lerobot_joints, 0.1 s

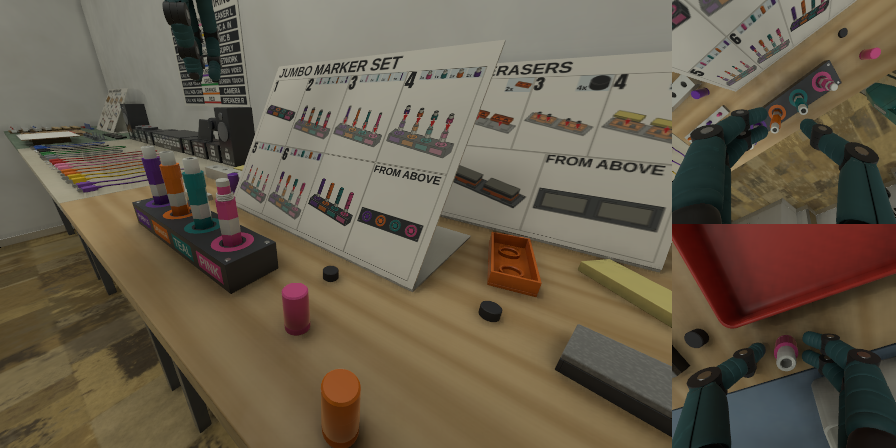R joints 95 57 -86 55 -80 75 -145, 626 -347 19, 0 0 -100, 95 -31 0, 40, tips 0 -29 145, 12 28 146, -12 28 146. L joints 116 114 -85 113 -71 95 -106, 370 449 242, 0 0 -100, -64 -77 0, 36, tips 0 27 145, 12 -26 147, -12 -26 147. Torso joints 435. Base. Head 40 25. Camera 174 59 205, 70 58 -42, 64 -77 0
{"right_j1.pos": 94.7, "right_j2.pos": 57.0, "right_j3.pos": -86.1, "right_j4.pos": 54.8, "right_j5.pos": -80.0, "right_j6.pos": 74.6, "right_j7.pos": -144.7, "right_grip.pos": 32, "right_thumb_x.pos": 0.0, "right_thumb_y.pos": -29.5, "right_thumb_z.pos": 145.4, "right_index_x.pos": 11.5, "right_index_y.pos": 28.4, "right_index_z.pos": 146.3, "right_middle_x.pos": -11.5, "right_middle_y.pos": 27.9, "right_middle_z.pos": 146.3, "left_j1.pos": 115.6, "left_j2.pos": 113.9, "left_j3.pos": -85.1, "left_j4.pos": 112.6, "left_j5.pos": -70.9, "left_j6.pos": 95.1, "left_j7.pos": -106.0, "left_grip.pos": 28, "left_thumb_x.pos": 0.0, "left_thumb_y.pos": 26.8, "left_thumb_z.pos": 145.2, "left_index_x.pos": 11.5, "left_index_y.pos": -26.1, "left_index_z.pos": 146.6, "left_middle_x.pos": -11.5, "left_middle_y.pos": -25.6, "left_middle_z.pos": 146.6, "t1.pos": 435.4, "forward.pos": 0.0, "left.pos": 0.0, "turn_left.pos": 0.0, "pan.pos": 39.9, "tilt.pos": 24.6}

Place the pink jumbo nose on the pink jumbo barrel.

{"right_j1.pos": 94.7, "right_j2.pos": 57.0, "right_j3.pos": -86.1, "right_j4.pos": 54.9, "right_j5.pos": -80.0, "right_j6.pos": 74.6, "right_j7.pos": -144.5, "right_grip.pos": 23, "right_thumb_x.pos": 0.0, "right_thumb_y.pos": -21.4, "right_thumb_z.pos": 145.4, "right_index_x.pos": 11.5, "right_index_y.pos": 20.4, "right_index_z.pos": 146.3, "right_middle_x.pos": -11.5, "right_middle_y.pos": 19.9, "right_middle_z.pos": 146.3, "left_j1.pos": 115.6, "left_j2.pos": 113.9, "left_j3.pos": -85.1, "left_j4.pos": 112.6, "left_j5.pos": -70.9, "left_j6.pos": 95.1, "left_j7.pos": -106.0, "left_grip.pos": 28, "left_thumb_x.pos": 0.0, "left_thumb_y.pos": 26.3, "left_thumb_z.pos": 146.0, "left_index_x.pos": 11.5, "left_index_y.pos": -26.7, "left_index_z.pos": 146.6, "left_middle_x.pos": -11.5, "left_middle_y.pos": -25.1, "left_middle_z.pos": 146.6, "t1.pos": 435.4, "forward.pos": 0.0, "left.pos": -0.1, "turn_left.pos": 0.0, "pan.pos": 39.8, "tilt.pos": 24.6}
